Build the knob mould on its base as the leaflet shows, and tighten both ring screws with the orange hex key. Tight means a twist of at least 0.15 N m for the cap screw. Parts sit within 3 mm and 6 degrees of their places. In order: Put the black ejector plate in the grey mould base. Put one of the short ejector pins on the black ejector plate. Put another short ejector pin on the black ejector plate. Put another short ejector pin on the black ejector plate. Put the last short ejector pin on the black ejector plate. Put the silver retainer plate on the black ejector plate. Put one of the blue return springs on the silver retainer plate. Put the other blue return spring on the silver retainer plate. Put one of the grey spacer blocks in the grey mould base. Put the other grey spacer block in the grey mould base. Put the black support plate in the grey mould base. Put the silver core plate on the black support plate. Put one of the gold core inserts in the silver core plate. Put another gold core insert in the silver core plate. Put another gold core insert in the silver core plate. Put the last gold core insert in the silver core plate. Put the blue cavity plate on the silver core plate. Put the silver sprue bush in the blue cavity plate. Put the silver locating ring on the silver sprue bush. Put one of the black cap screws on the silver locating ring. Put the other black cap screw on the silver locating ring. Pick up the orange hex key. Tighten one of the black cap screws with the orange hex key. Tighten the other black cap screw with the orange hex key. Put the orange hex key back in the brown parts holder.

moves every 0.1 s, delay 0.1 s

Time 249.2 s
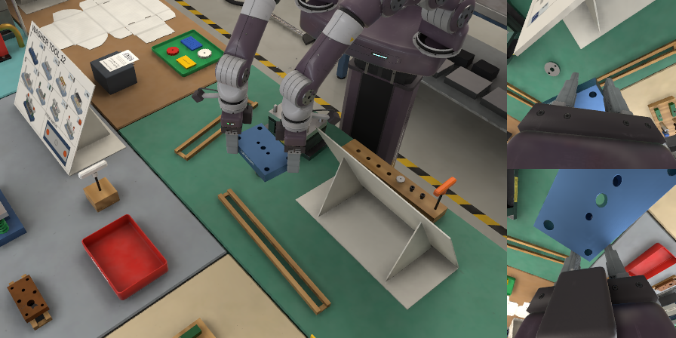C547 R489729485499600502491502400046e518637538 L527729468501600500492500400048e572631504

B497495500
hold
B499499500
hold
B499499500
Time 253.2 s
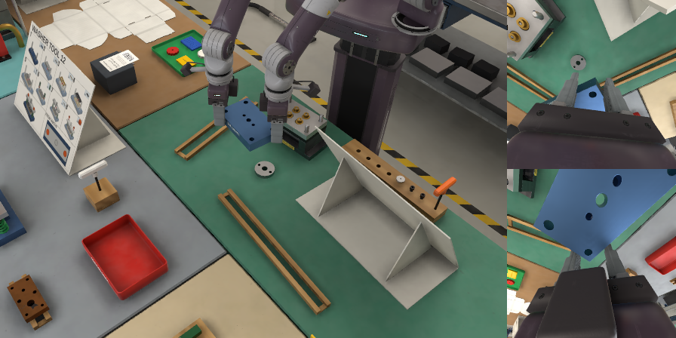C547 R480729510499600502491502400046e509637563 L518729494501600500492500400048e562631529

B495493500
B496495500
B497496500
B498497500
hold
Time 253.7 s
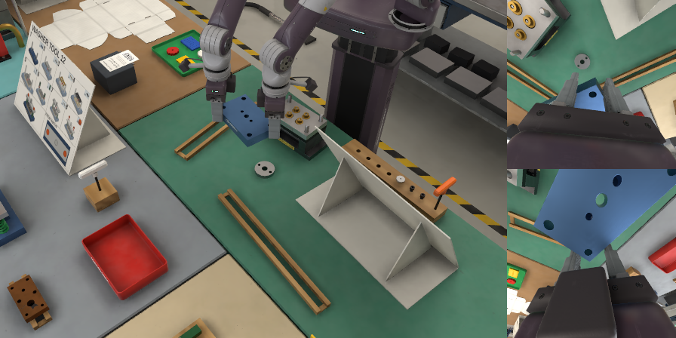C547 R479729514499600502491501400046e507637567 L516729498501600500492500400047e561631533

hold
hold
hold
hold
hold
hold
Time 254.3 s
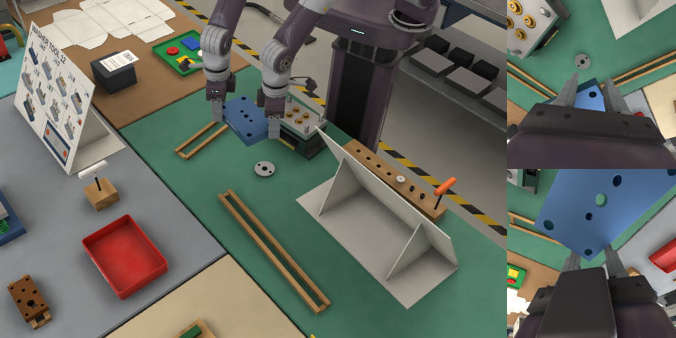C547 R479729514499600502491502400046e507637567 L516729498501600500492500400047e561631533

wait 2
R513499501498501499500 L502499512500502502500
R521502508498500499500 L510503521500500502500
R530505515499499499500 L520507530500499501500
R535508519499498499500 L527509537500498501500
R538510523499497498500 L531510540500498501500
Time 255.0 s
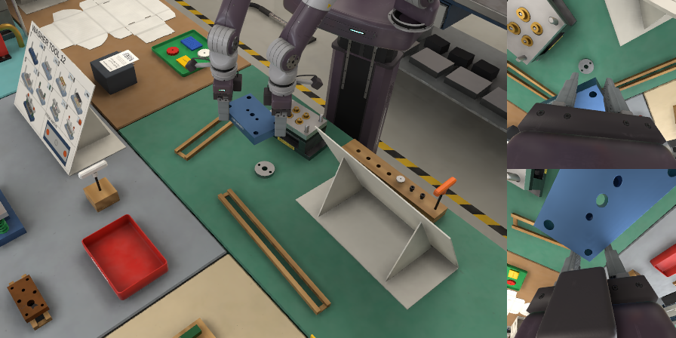C547 R484731519498600501495501400047e510633569 L522732504501600500495500400048e563627536

R539511525499497498500 L531510539501498501500
R540511525499497498500 L529511538501497501500
R541512525500497498500 L529513537500497501500
R541511524500497498500 L529512537500497502500
R540510523499497499500 L529511537500498502500
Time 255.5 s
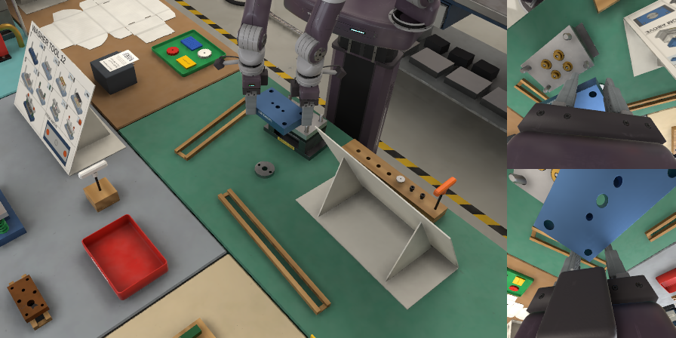C547 R502740534498600501505501400047e518627574 L541740523501600500505500400048e567621542

R536508519499498499500 L525509534500499501500
R530507514499499498500 L518508529500499501500
R520507506 L508507520
R512506499499502498500 L499506511
R508504496 L493504504
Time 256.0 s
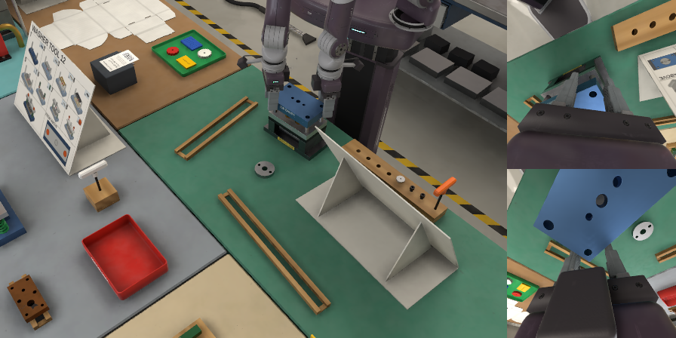C547 R516746546498600501513502401047e525627575 L556747538502600501514501401048e568621546

R507501495 L491501502
R507498496 L491499502
hold
R506497495
hold
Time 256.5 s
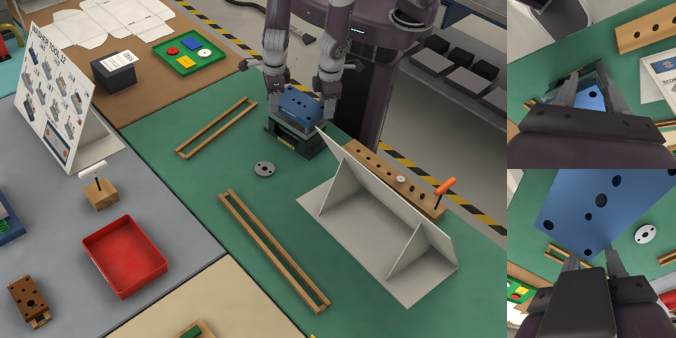C547 R516749546499600502514502401047e525628574 L557748539502600501514500401049e567623546

hold
hold
L491499501
R505497496498505499500 L491499500500504503500
L491499500500505503500
R505497496499504500500
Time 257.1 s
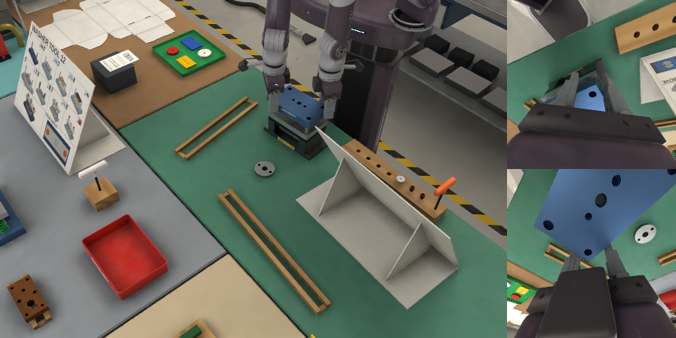C547 R516749546499600501512501401047e525628574 L557748539502600501513501401048e567623546

R504497496499504500500 L491499499500505502500
R504498496499505499500
R505500496499504499500 L491501499
R505501495 L491502500
R505501495 L491502500
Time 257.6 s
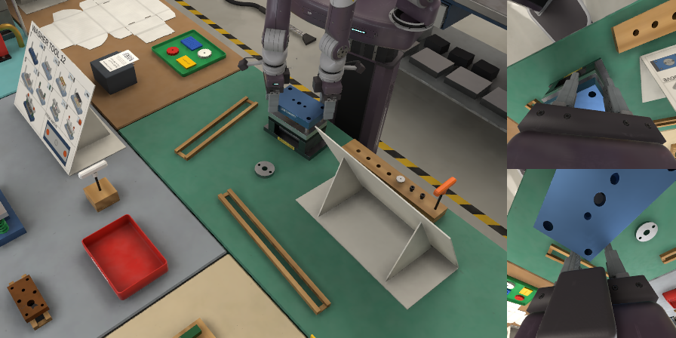C547 R516749546499600501510502401047e524628574 L557749538501600501511501401047e567623545

hold
hold
R505503495 L492504500
R505507495 L492508500
R500500500500500500500 L500500500500500500500
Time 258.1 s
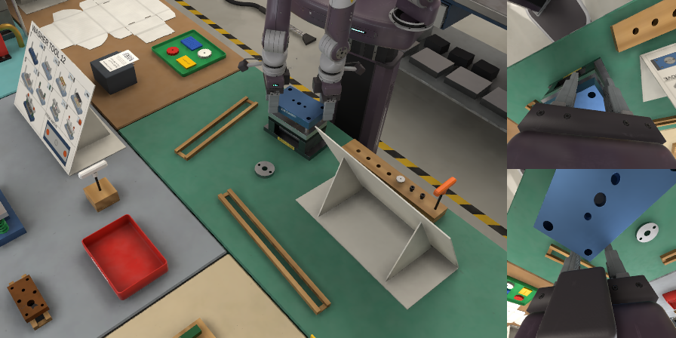C547 R516750546499600502510502401047e524629574 L556750538501600500509500400048e566624545

hold
hold
R502497500500500500514 L500497502500500501514
hold
R502498500500501500515 L500498501499501500511
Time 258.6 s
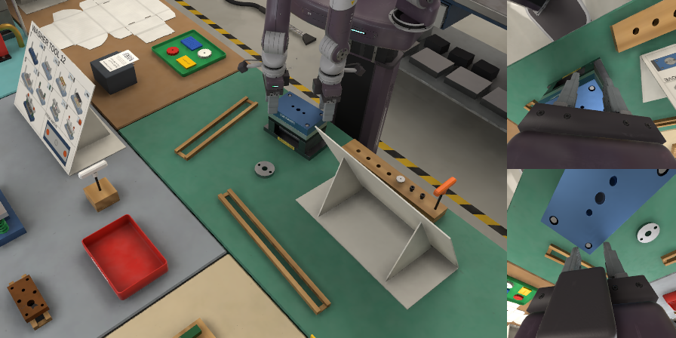C547 R516750546498600502511503401045e524629574 L556750538501600501510501400049e567624545

hold
L500499500500500500500
R500499501
L501499501
L502499502
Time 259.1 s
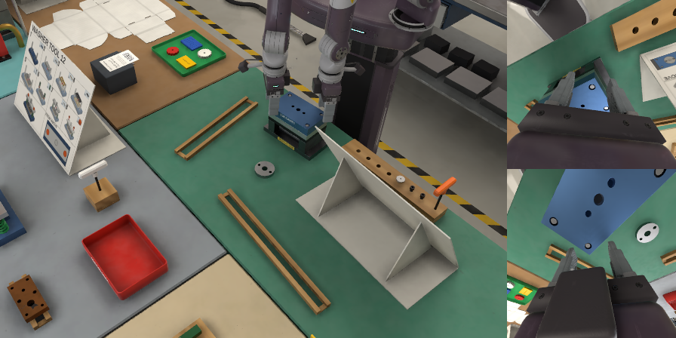C547 R516750546499600503510503401060e525629574 L556749538501600500509500400060e567624545

hold
hold
hold
R493497506 L501490499
R484493511499500499500 L505480496500500500503
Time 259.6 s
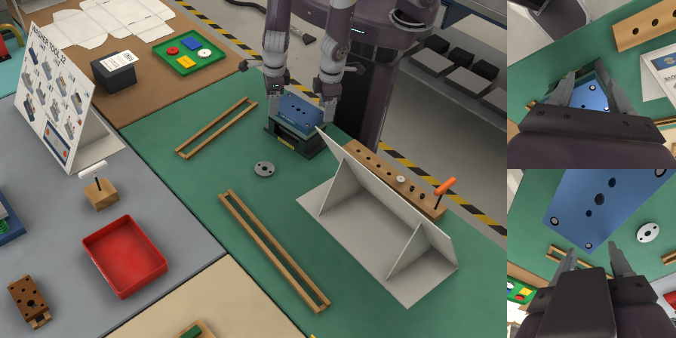C547 R516750546499600503510503401060e525629574 L557749538501600500509500400060e567623545

R476489516498500499500 L516482487500502501500
R469486520498500499500 L528489477500503501494
R466484523e487493512 L535500469500504500500e521499471
R465482524 L536509465499504500496
R467483523 L537513463499504500500
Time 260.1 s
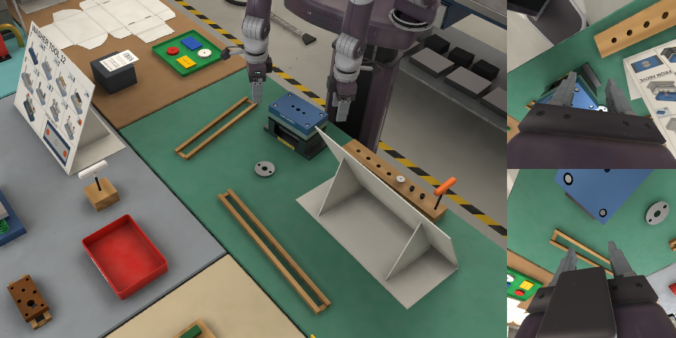C547 R502744555501600500510500400060e515623582 L567743529499600500505500400055e577617538

R471486522 L538513463500504499500
R478489517 L538513464500504500500
R484491510 L536513465499504500496e530515474
R491494505 L535513465499503500500e532516478
L535514465500503500497
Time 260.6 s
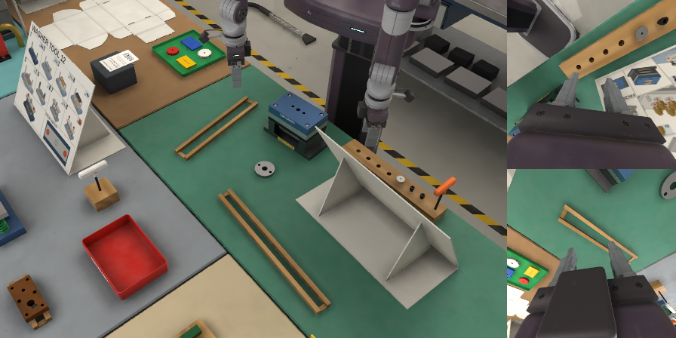C547 R488737564501600500510500400060e508618591 L588752508500600500497500400048e595626518

L535514465499504500500
L535514466499504500500
L529512472499503499500
L522511479499502499500
L512509489
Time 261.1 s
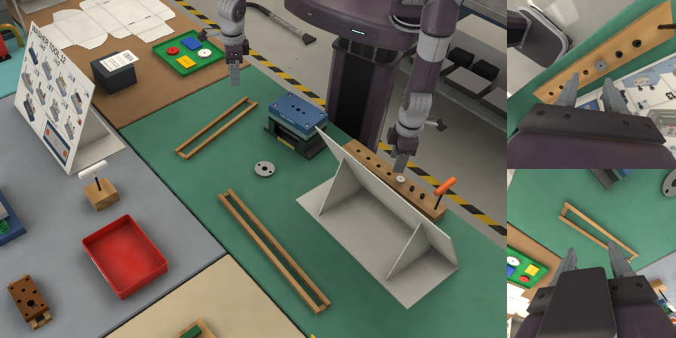C547 R488737564500600500510500401060e508618591 L604758492499600501491501400045e607633510

L505508497499501500503
L501505500
L500503501500500499496
L500501501
hold
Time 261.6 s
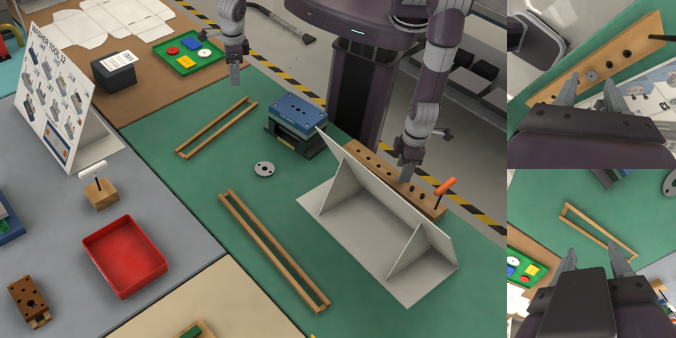C547 R488737564500600500510500401060e508618591 L608762489500600500490500401044e609638508

hold
hold
hold
L500507502
L500513502499500501500
L500513502
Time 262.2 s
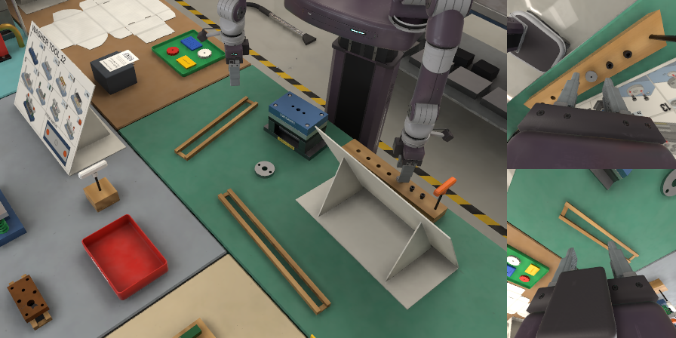C547 R488737564500600500510500401060e508618591 L607765489500600500490500401044e609641507

L500509501
L499506501
L499503501
hold
L500500501
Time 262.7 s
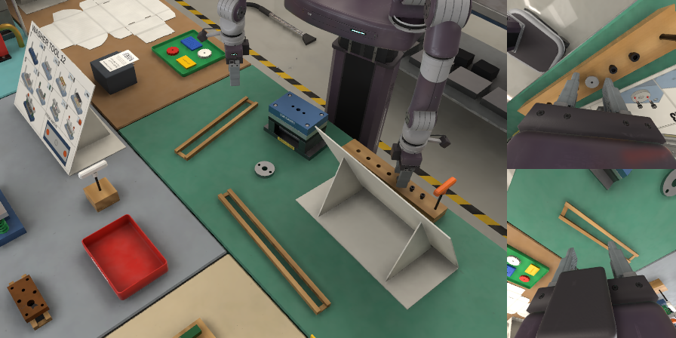C547 R488737564500600500510500401060e508618591 L607769489499600500490500401044e609644506

L500499501500500500460
L500499501500500500460
L500499501500500500460
hold
hold
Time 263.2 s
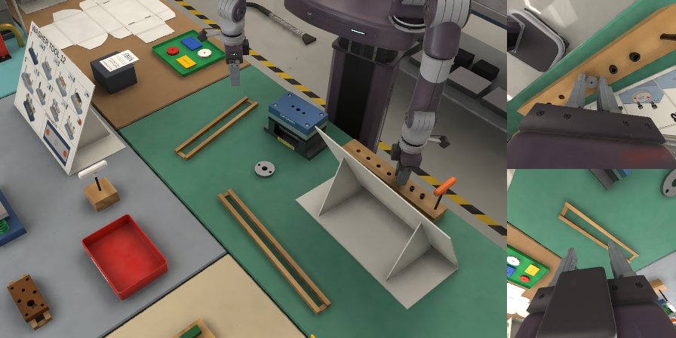C547 R488737564500600500510500401060e508618591 L607769489499600500490500401024e609644506

hold
L500487501
L499476501
R500499501499500500500 L491470507
L481469515501499499500
L470476523
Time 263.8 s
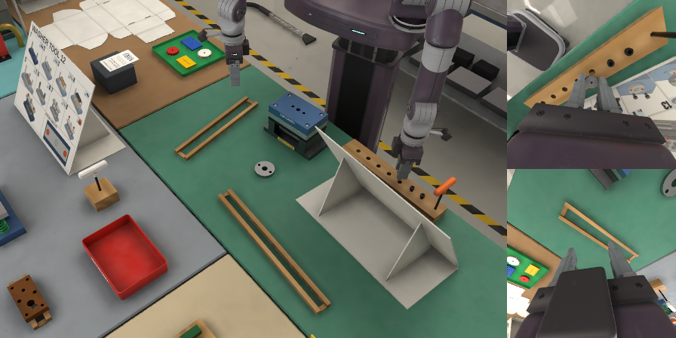C547 R488737564500600500510500401060e508618591 L606761490499600499490499401024e608636509

L463484529500498500500
L460486532500498501500
L461485533501498501500
L461485534
L461485535501498500500
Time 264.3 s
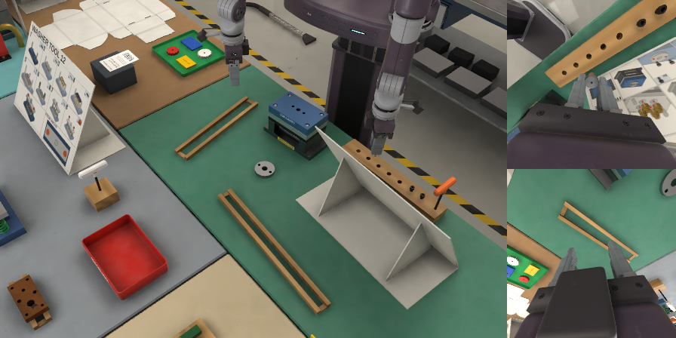C547 R487737564500600500510500401060e508618591 L586751504500600499493499400024e593625519

L460485535
L460485534501498501500
L459487533
L460488532501498501500
L459487531
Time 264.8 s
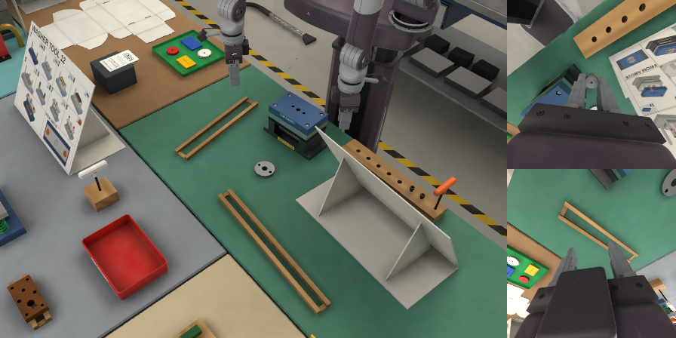C547 R487737564500600500510500401060e508618591 L563743523500600499497500400024e575618538

L459486532501498500500
L459486532
L460487531501499501500
L468497527501499501500
L478508520501499501500
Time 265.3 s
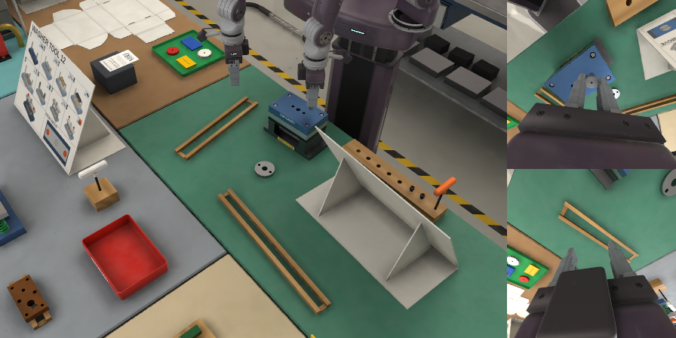C547 R487737564500600500510500401060e508618591 L540736539500600499499499400024e565616553

L489512511
L497511503500499501500
L500508500
L501504500
hold
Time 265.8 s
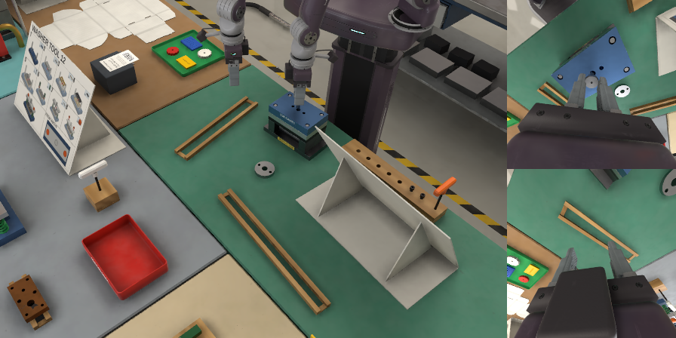C547 R487737564500600500510500401060e508618591 L536741543500600500501500400024e561620553

hold
hold
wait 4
L502499500
hold
hold
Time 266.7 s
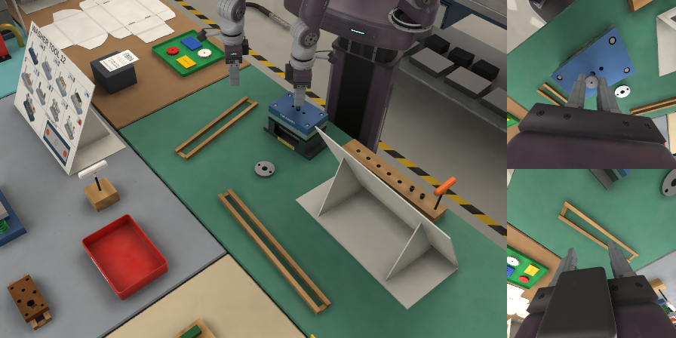C547 R487737564500600500510500401060e508618591 L536742542500600500501500400024e561620553

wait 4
L501500500
hold
L502501499
L501502500
L501502500
L501502500
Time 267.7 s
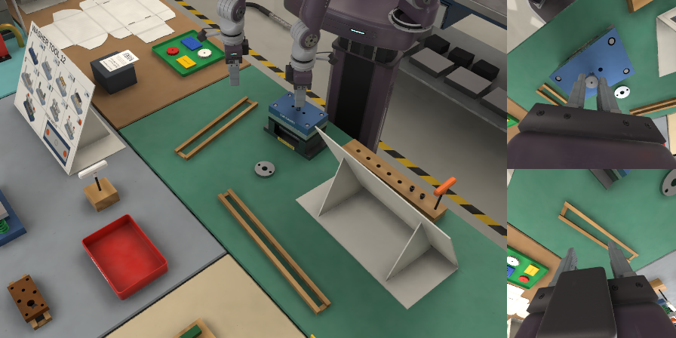C547 R487737564500600500510500401060e508618591 L536743542500600500501500400024e561621553

L501503500
L501503501
L501503501
L501504501
L502504501
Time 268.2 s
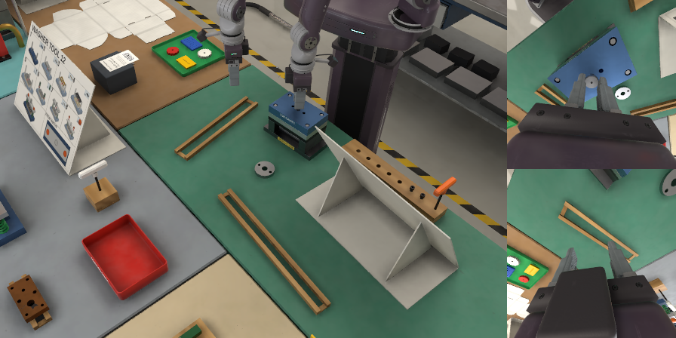C547 R487737564500600500510500401060e508618591 L536745542500600500501500400024e560623552

L502504500
L502504500
L502504500
L502504501
L501504501
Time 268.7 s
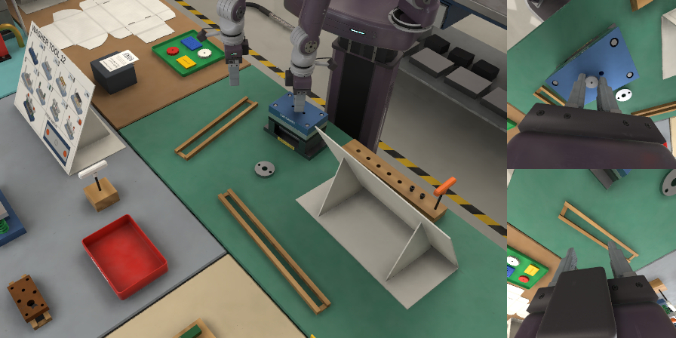C547 R487737564500600500510500401060e508618591 L536748542499600500501500400024e559625552

L501503501
L502502501
L502501500
hold
L502501501
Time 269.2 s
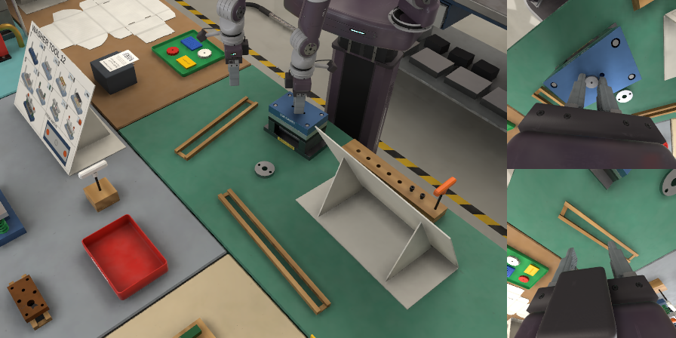C547 R487737564500600500510500401060e508618591 L536749542500600500501500400024e558626552

hold
hold
L501499500
hold
hold
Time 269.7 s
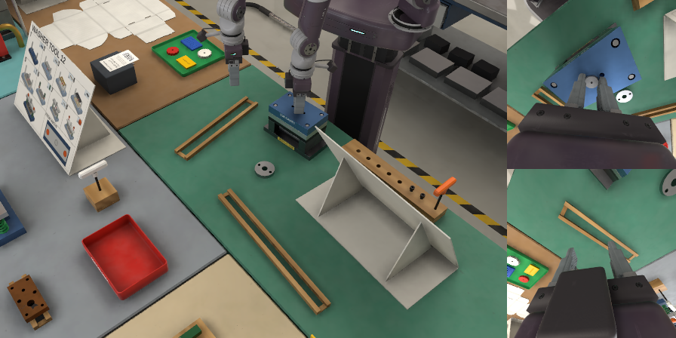C547 R487737564500600500510500401060e508618591 L536749542500600500501500400024e558626552

hold
hold
hold
L502499501500500500516
hold
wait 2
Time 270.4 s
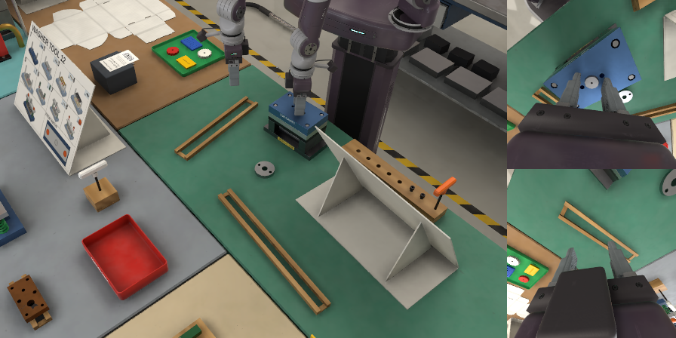C547 R487737564500600500510500401060e508618591 L537749542500600500501500400040e558626552

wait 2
L498491497
L494483491500500500512
L485487479500499500500
L475494467500498500514
L470498460500498500500
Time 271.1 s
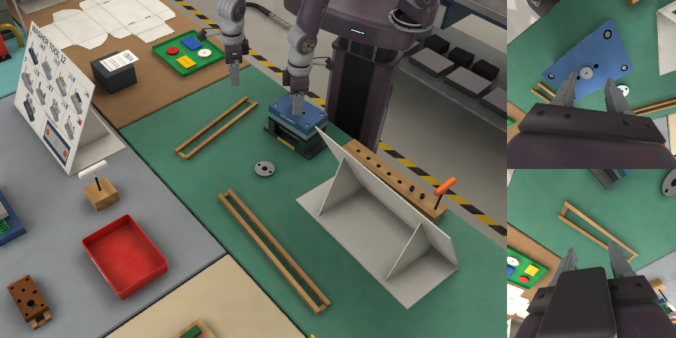C547 R487737564500600500510499401060e508618591 L533744538500600500501500400052e560624550

L469499459500498500511
L471502460
L473506462499498501507
L475517466499498501500
L478528470
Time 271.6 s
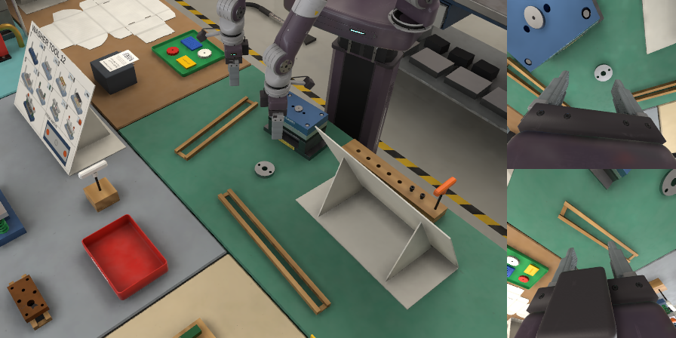C547 R487737564500600500510500401060e508618591 L517745516500600501505501400080e556635539

L487538479499499501500
L496542488
L500537496
L501529500499500501504
L501519502
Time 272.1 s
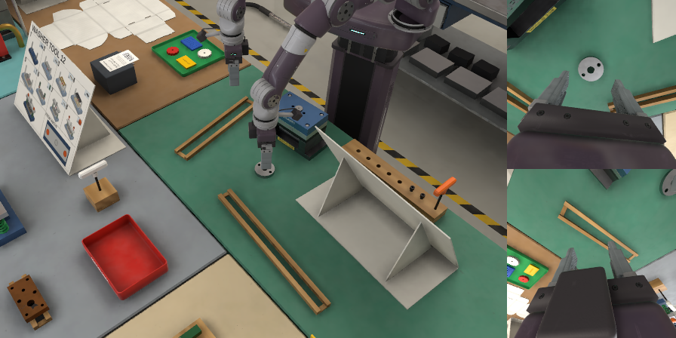C547 R487737564500600500510500401060e508618591 L510766505500600501506501400081e551660533

L501510502499500501497
L501505501
L501503501
hold
hold
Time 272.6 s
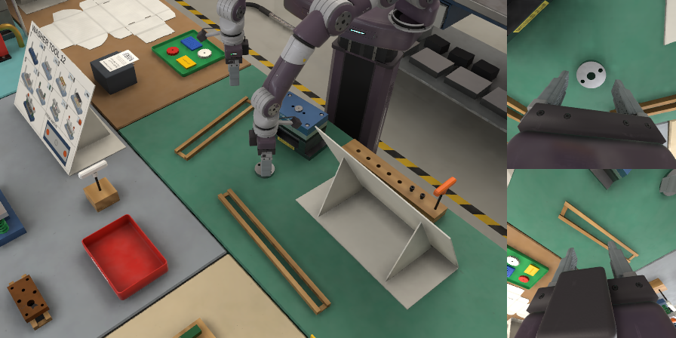C547 R487737564500600500510500401060e508618591 L511771506500600500506500400081e551663533

hold
L502508500
L502516500
L501516501
L500512501
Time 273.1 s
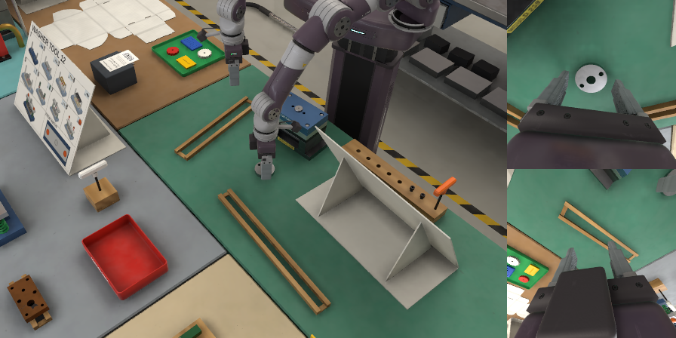C547 R487737564500600500510500401060e508618591 L511775506500600500506500400081e551666533

L501507501
L501503501
hold
hold
L501499500500500500460
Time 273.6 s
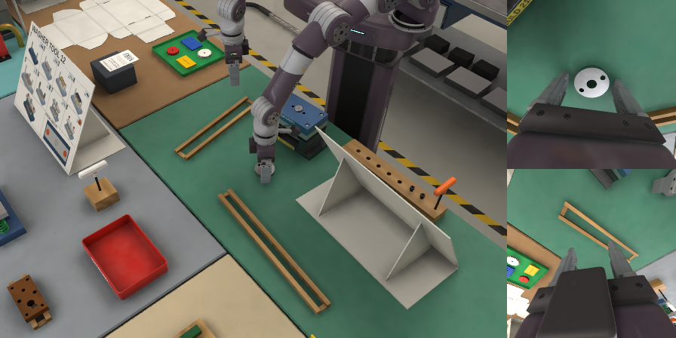C547 R487737564500600500510500401060e508618591 L511778506500600500506500400081e551670533

L501499500500500500460
L501499501500500500460
L501499501500500500490
L501499501500500500490
L501499500500500500490
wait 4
L501487500
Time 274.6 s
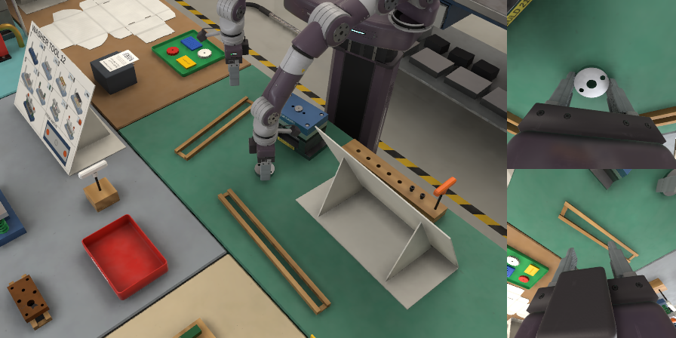C547 R487737564500600500510500401060e508618591 L510778506500600500506500400059e551671533

L502474500
L502460501
L503451503
L506446507
L510449511
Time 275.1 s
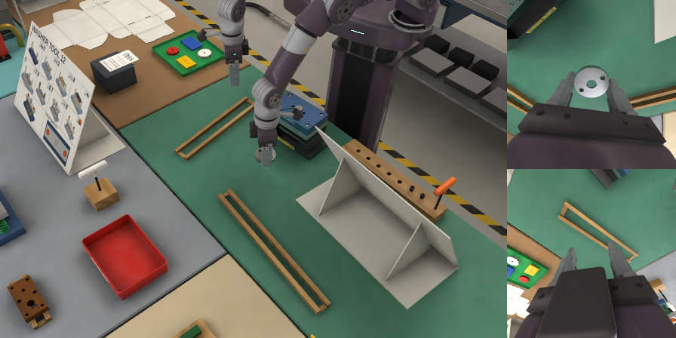C547 R487737564500600500510500401060e508618591 L512758507499600500506500400059e552650534

L517457521501501500500
L525469532501502499500
L529482539500502499500
L530492543500502499500
L532497543501502499500
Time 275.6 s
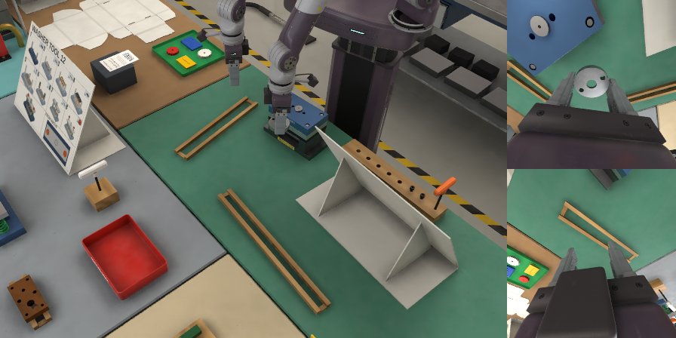C547 R487737564500600500510500401060e508618591 L522744522499600499504499400059e557631541

L533498541501502499500
L528499536501502500500
L522501530501502500500
L514504518
L507506509
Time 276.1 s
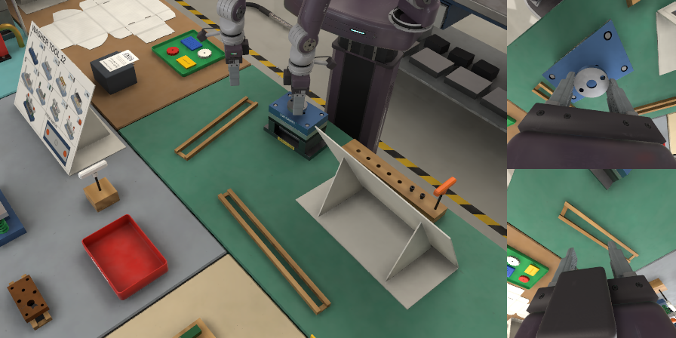C547 R487737564500600500510500401060e508618591 L536745541499600500500500400059e560623552

L502505504
L501503502
hold
hold
hold
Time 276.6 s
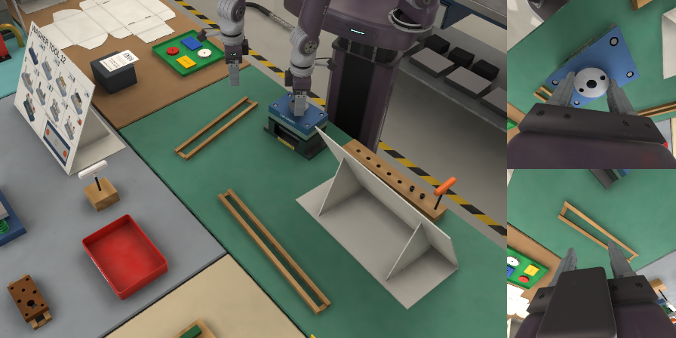C547 R487737564500600500510500401060e508618591 L536747542500600500500500400059e560624552

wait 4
L501499501
L501500501
L500501501
L500502501
L501502501
